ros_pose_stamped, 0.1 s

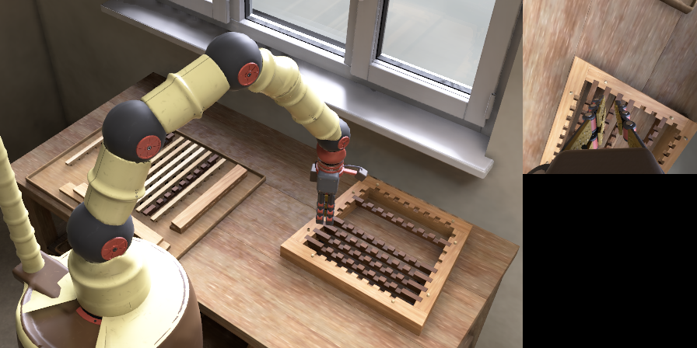R 601 -193 109, 0 -1 -100, 91 41 0, 18. Base. Camera -485 -761 1388, 59 43 -68, 58 -81 0
pose: {position: {x: 0.6005, y: -0.1930, z: 0.1087}, orientation: {x: 0.545, y: 0.838, z: -0.002, w: 0.002}}
gripper: {position: 0.0183}
base: {forward: 0.0000, left: 0.0000, turn_left: 0.000}

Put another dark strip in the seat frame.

pose: {position: {x: 0.5965, y: -0.1407, z: 0.1089}, orientation: {x: 0.493, y: 0.870, z: 0.002, w: -0.003}}
base: {forward: 0.0000, left: -0.0001, turn_left: 0.000}
